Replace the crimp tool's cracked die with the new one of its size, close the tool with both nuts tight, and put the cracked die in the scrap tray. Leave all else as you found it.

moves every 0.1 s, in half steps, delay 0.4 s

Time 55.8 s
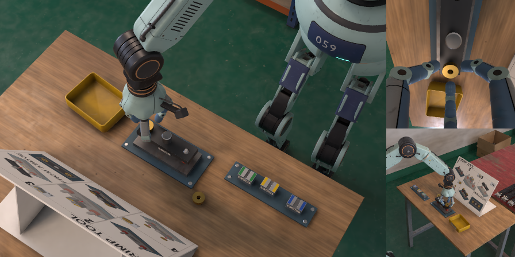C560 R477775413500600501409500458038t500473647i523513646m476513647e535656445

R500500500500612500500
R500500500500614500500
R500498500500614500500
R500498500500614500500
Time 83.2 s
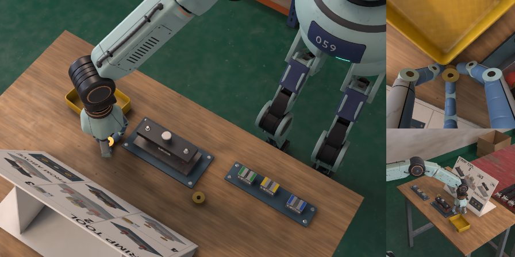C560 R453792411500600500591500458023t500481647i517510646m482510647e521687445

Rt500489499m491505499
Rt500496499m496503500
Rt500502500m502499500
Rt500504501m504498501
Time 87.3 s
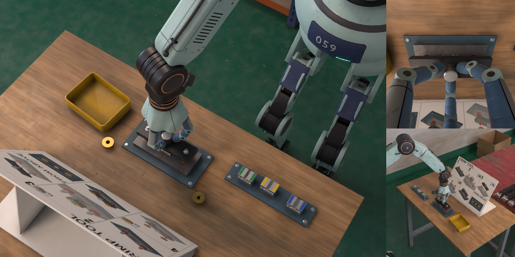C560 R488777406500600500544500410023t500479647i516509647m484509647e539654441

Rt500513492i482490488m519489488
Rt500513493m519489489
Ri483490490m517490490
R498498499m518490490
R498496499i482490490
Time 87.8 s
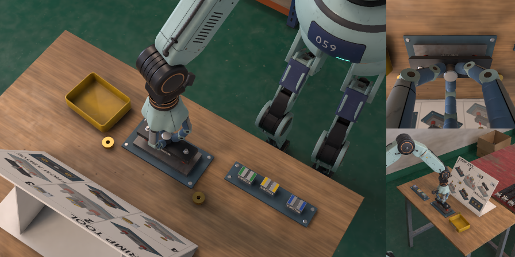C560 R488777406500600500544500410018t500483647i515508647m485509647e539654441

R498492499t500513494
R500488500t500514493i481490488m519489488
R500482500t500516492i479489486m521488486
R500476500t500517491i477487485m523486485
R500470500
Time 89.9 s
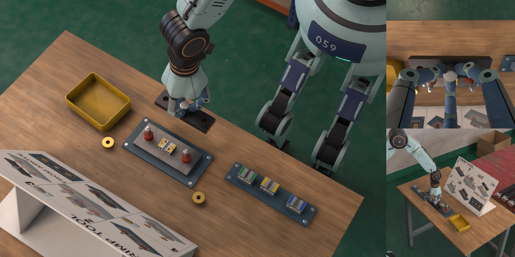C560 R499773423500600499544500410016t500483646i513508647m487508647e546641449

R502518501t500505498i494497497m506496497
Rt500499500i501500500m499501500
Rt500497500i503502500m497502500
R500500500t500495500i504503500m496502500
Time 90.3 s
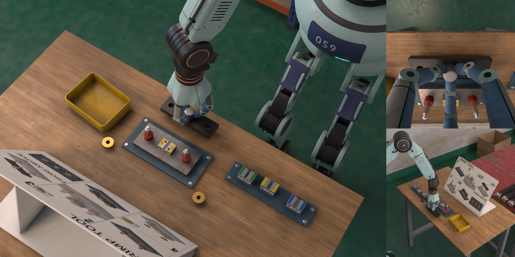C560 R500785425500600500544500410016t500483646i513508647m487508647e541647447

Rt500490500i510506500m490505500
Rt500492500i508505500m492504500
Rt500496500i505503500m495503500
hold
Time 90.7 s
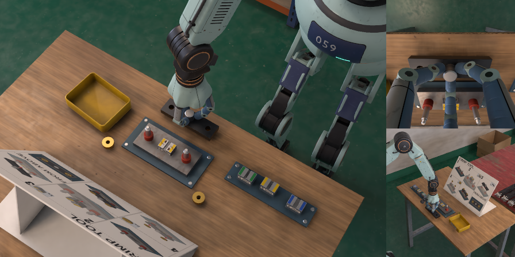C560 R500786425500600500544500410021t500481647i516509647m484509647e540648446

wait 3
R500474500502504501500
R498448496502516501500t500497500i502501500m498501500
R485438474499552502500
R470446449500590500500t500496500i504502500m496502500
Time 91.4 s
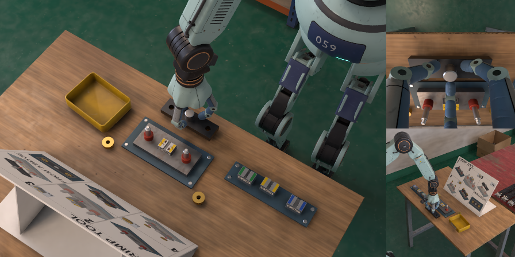C560 R500786425500600500544500410038t500473647i523513647m477513647e540648446

R454472430500604500500
R446502424500600500500t500498500
R461526445498584499500
R480534471497562501500
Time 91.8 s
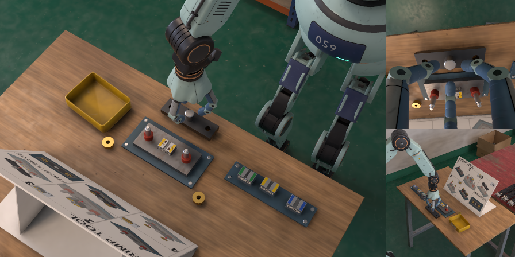C560 R499777423499600500527500404041t500471647i524514647m476514647e544643448

R492522490499532502500
R498506499499510502500
R500500500
hold
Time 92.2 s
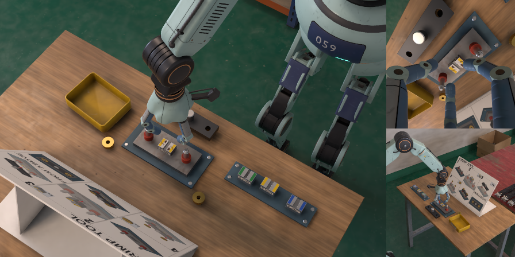C560 R490776409500600501457501410047t500469647i527515647m473515647e541651442

R500504500
R500516500
R500528500
R500528500
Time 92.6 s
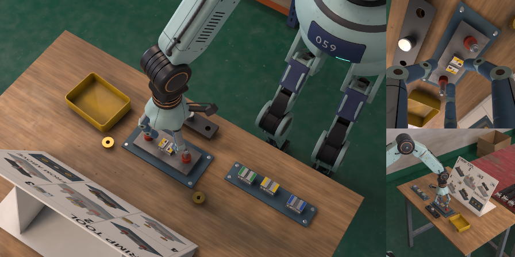C560 R489778408499600500444500417047t500468647i527516647m473516647e539653441

R500524500
R500524500
R498520499
R498512499
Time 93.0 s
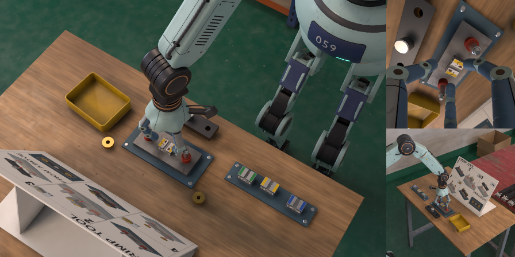C560 R489782408500600500444500417047t500468647i527516647m473516647e538655440

hold
hold
hold
R502500501
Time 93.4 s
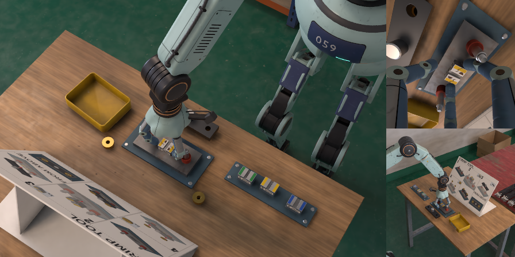C560 R489787407499600500444500417047t500468647i527516647m473516647e537659439

Rt500505500i495497500m505497500
hold
Rt500505500i495497500m505497500
Rt500505500i499500499m501500499
Rt500505500m501500499
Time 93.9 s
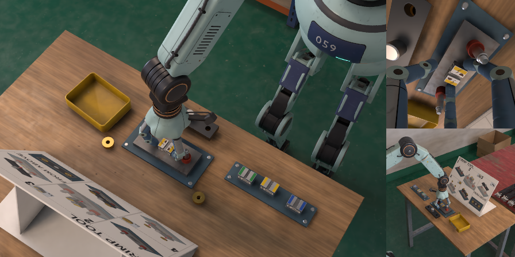C560 R489787408499600500444500417047t500468647i527516647m473516647e537659439

Rt500505500
Rt500505500
Rt500505500i499500500m501500500
Rt500505500
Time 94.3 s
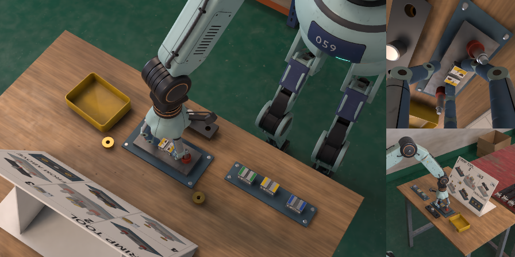C560 R489787408499600500444500417039t500474647i525514647m475513647e537659439

Rt500505500
Rt500505500
Rt500505500
Rt500505500
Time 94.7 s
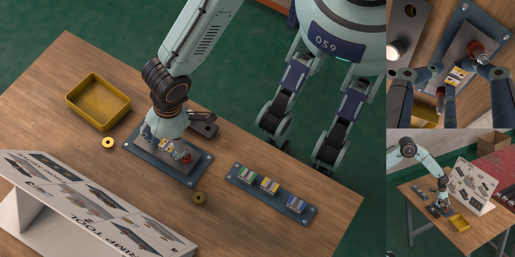C560 R489787408499600500444500417035t500481647i525514647m475514647e537659439

Rt500505500
Rt500505500
Rt500505500
Rt500502499i497498499m504498499
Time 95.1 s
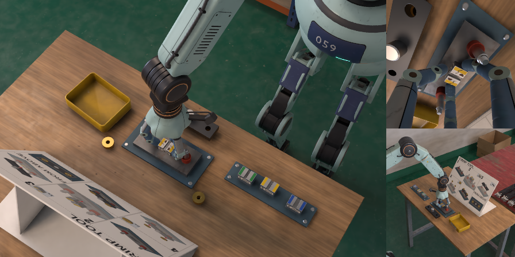C560 R489787408499600500444500417031t500487647i526514647m475514647e537659439

R500498500t500505497i491495497m509495497
Rt500508494i486492494m515492494
R500494500t500509494i485492494m515492493
R500490500
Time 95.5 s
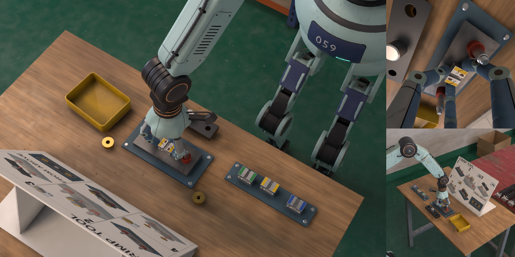C560 R489787408499600500444500417028t500492647i525515647m475514647e537659439

R500484500i486494494
R500478500t500507496
R498472499
R500470500
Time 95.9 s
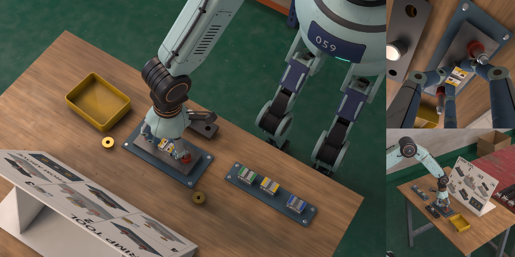C560 R489787408499600500444500417024t500494645i524513646m477513646e537659439

R500474500499500497500
R500478500
hold
R500496500
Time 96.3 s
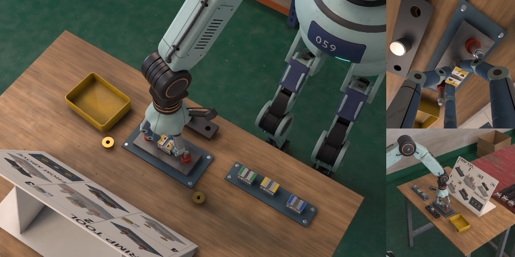C560 R489783408499600500444500417023t500493645i524512646m477512646e538656440

hold
Rt500507497i485495495m515494494
R499496502
R492476505502502501500
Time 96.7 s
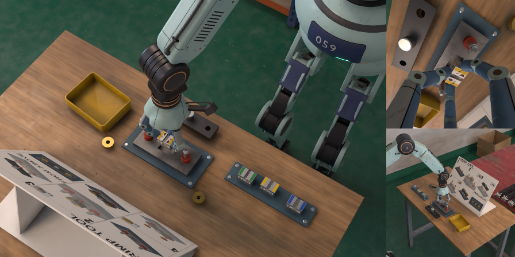C560 R489778408500600500444500417023t500493645i524512646m477512646e539653441

R480458509501504503500
R454460528499504502500
R427476549500504500500
R410490559501504498500
R406496562500504500500
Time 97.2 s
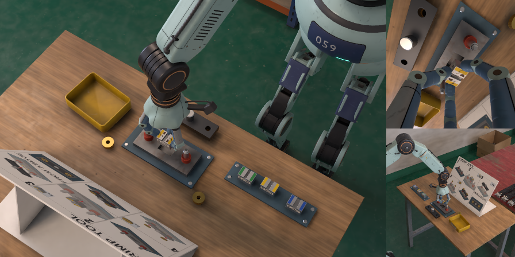C560 R488776408500600500444501417024t500494645i524513646m477512646e540652442

R407498560500506500500
R411498558500506500500i485495494m516495494
R410504555499504502500
R414512553501504503500
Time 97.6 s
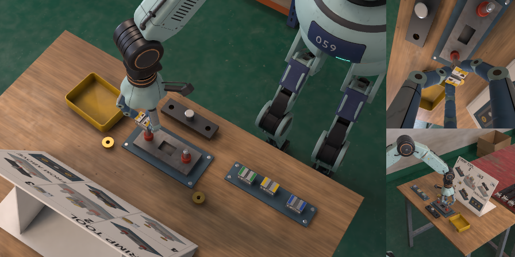C560 R474770417500600500441500419023t500494645i524513646m477512646e534653448

R436524538501504503500
R463528522
R485518509499502502500
hold
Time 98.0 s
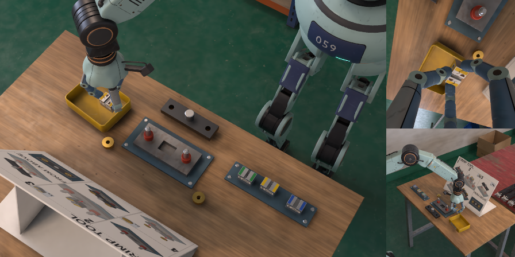C560 R454770429501600500439500421023t500494645i524513646m477513646e524664455

R500500500
hold
R500502500
R500518500502502501500t500505497i484495493
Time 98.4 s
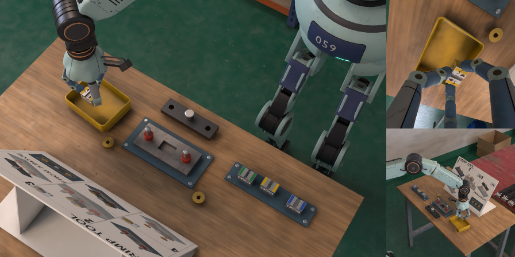C560 R444775435500600500437500422023t500494645i524513646m477513646e519673458

R502538501502504501500
R501546498500502500500
R501544498
R500536500
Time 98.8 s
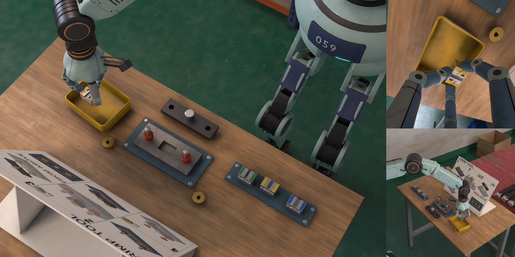C560 R444776435500600500437500423023t500494645i524513646m477513646e518673458

R502528501t500504498i488497495m512496495
R502514501t500501500i496499499m504499499
R500504500t500499500i501500500m499501500
Rt500497500i503501500m497502500
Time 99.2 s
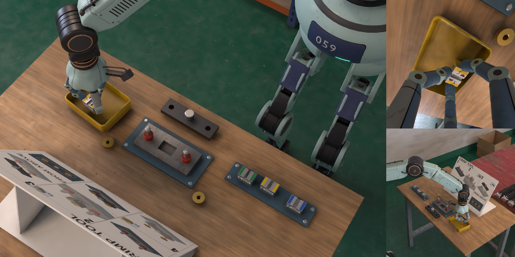C560 R444785435500600501435500424023t500494645i523513646m477513646e517679457

Rt500495500i504502500m496502500
Rt500474500i512508500m489507500
Rt500477501i510507500m491506500
Ri504503500m497503500
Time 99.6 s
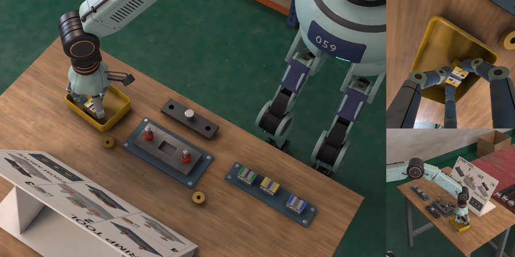C560 R445788435500600500435500424025t500493646i525513646m476513647e516681457

Ri497499500m504498500
Ri493496500m506497500
hold
hold
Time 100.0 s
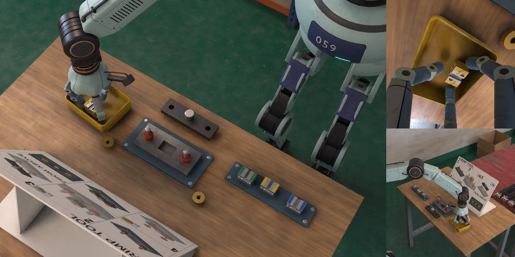C560 R445789435499600500435500424052t500473646i534519646m468518647e516681457

hold
hold
R500474500
R503448499
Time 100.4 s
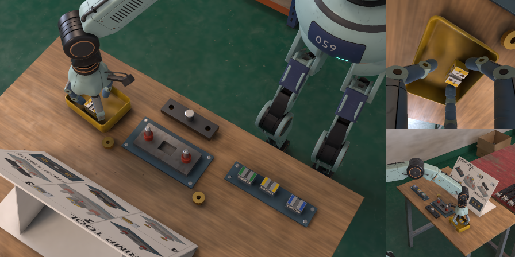C560 R445789435500600500435500424050t500468646i530517646m471517647e516681457

R519430493
R539426482501498498500
R565446467501496498500
R586474456
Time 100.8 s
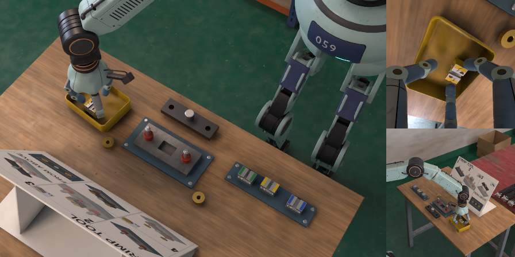C560 R445785435499600500435500424048t500468646i528516646m472516647e517680457

R597490449499498497500
R598496447499498497500
R597500449500496500500
R595500448
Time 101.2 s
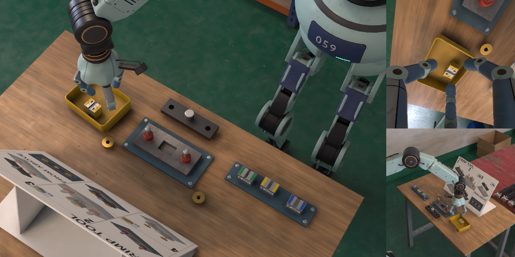C560 R455772430499600500437500423048t500468646i528516646m472516647e523665456

R594502450501498498500
R595502453499498497500
R595500453499496497500
R597500449
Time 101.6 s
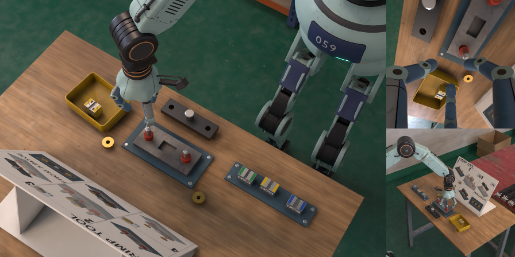C560 R477772419499600500438500421048t500468646i528516646m472516647e534653449

R596502446500498500500
R596500446500498500500
R597500449499496497500
R600498449
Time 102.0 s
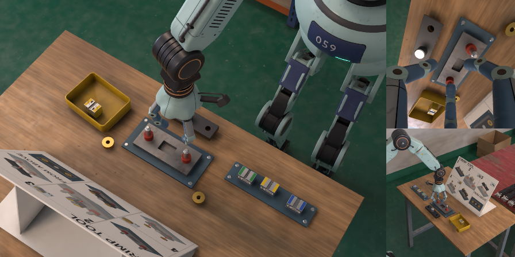C560 R497772409500600501440500420048t500468646i528516646m472516647e544646444

R596498451498498499500
R594500450500498500500
R591506451501496498500
R584516455
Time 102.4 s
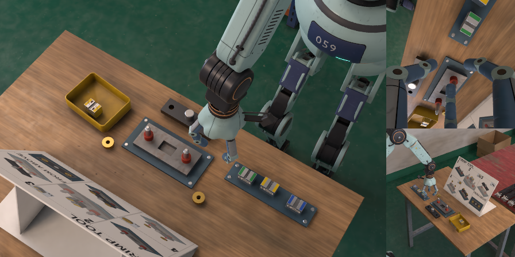C560 R519772397500600501441500419048t500468646i528516646m472516647e555642438

R558530470498498499500
R530540486498498499500
R510528495
hold
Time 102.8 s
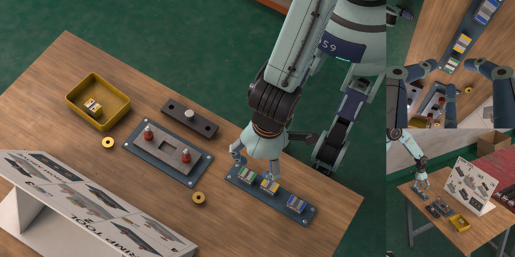C560 R539773387500600501443501418048t500468646i528516646m472516647e565640432

hold
hold
R501514498
R502530497500502500500
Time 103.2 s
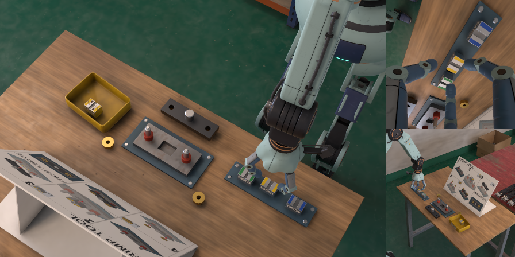C560 R545779384500600501444500417048t500468646i528516646m472516647e567644427

R501532498
R500526500
R500524500
R500522500
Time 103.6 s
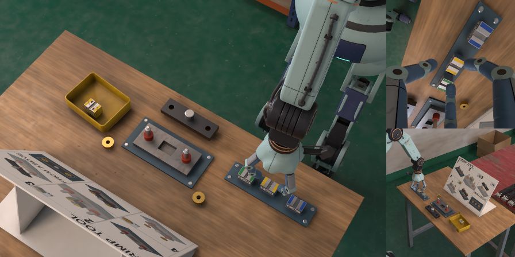C560 R545781383500600500444500417048t500468646i528516646m472516647e567645426

R500514500
hold
hold
hold
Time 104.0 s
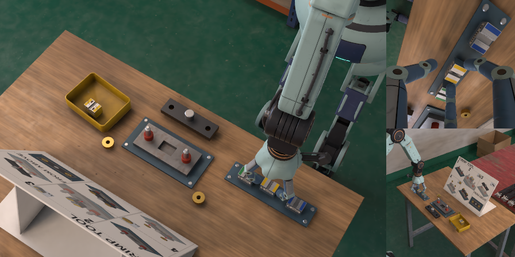C560 R546787383500600500443500418048t500468646i528516646m473516646e565649423

Rt500504500i496498500m503497500
hold
Rt500504500m503497500
Rt500504500i496498500m501499500
Rt500504500i501501500m500501500
Rt500504500
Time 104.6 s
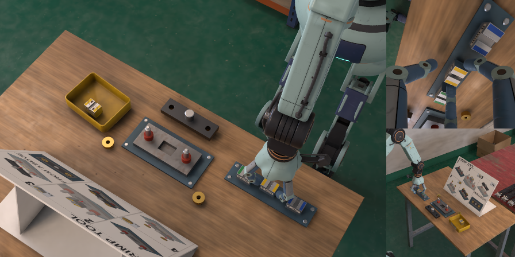C560 R546788383500600500443500418046t500469646i528516646m474516646e565650423

Rt500504500i501501500
Rt500504500
Rt500504500
Rt500504500
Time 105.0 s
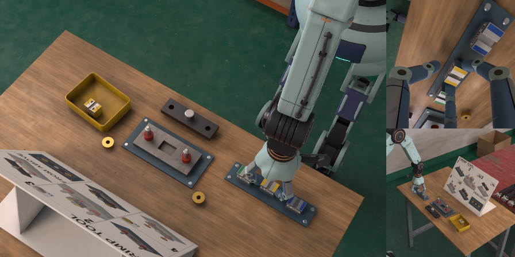C560 R546788383500600500443500418039t500474646i525514647m475514647e565650423

Rt500504500
Rt500504500
Rt500504500
Rt500504500
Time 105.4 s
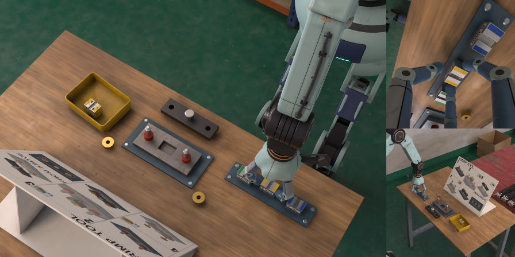C560 R546788383500600500443500418037t500479646i526515647m475515647e565650423

Rt500504500
Rt500504500
Rt500504500
Rt500504500
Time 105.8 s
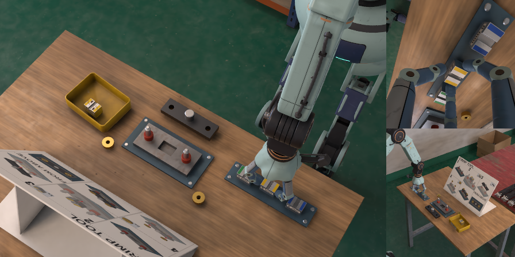C560 R546788383500600500443500418034t500484646i526515647m475515647e565650423

Rt500504500
Rt500504500
Rt500501499i498499499m502499499
R500498500t500503498i494496498m506496498
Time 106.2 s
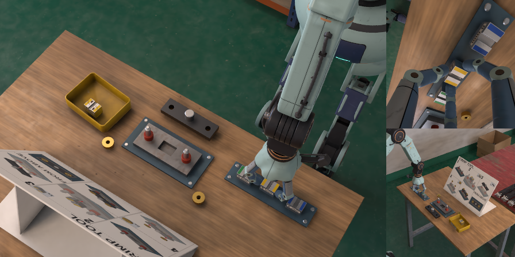C560 R546788383500600500443500418031t500489646i526515647m475515647e565650423

R500496500i493496498m507496498
R500494500t500503498
R500490500t500504498i493497498m507497498
R502484501t500505497i492497497m508496497
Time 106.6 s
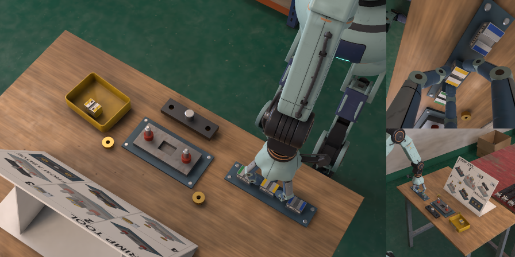C560 R546788383500600500443500418028t500492646i526515646m475515647e565650423

R502480501i491496497m509495497
R500474500
R500470500t500506497i489495496m511495495
R500480500i488494496m513494495
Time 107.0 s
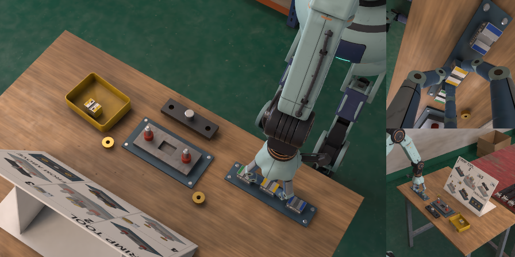C560 R546787383500600500443500418025t500493645i525513646m476513646e565649423

Rt500507496i487494495m514494494
Rm513494495
hold
R500494500t500506497
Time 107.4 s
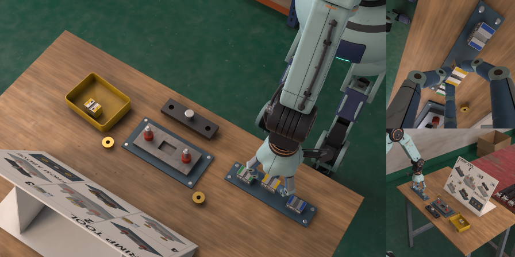C560 R546781383500600500443500418024t500494645i524513646m476513646e567646426

R494474501
R485452505
R456448518
R428460533
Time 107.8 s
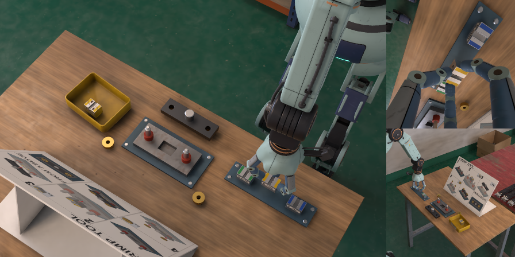C560 R546781383500600500443500418023t500494644i524513646m477513646e567645426

R409476541
R404490542
R403498544499498502500
R403498546m514495494
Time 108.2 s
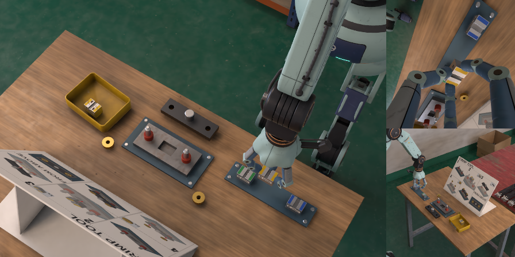C560 R541773385500600500443500418023t500494645i524513646m477512646e567640431

R402498545
R399500541
R399504541502500501500
R406510538
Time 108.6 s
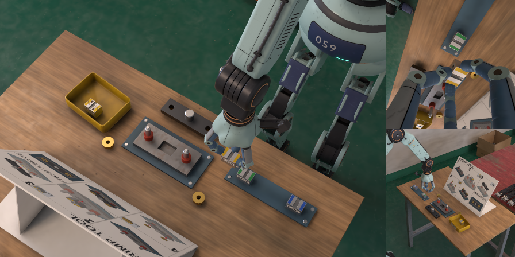C560 R521770394500600500444500417023t500494645i524513646m477512646e558641437

R430528530
R461544518
R486548508t500505498i486495495
R498544503
